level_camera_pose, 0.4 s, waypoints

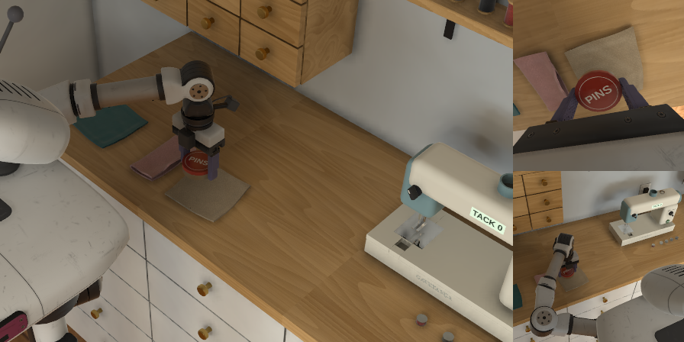R -82 1231 1387, 0 100 0, 74 0 -67, 72. Camera 1297, 2 67 74, 100 -3 0
R479808597500600500574500433072

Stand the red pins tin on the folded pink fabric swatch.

R462809614500600501574501433062
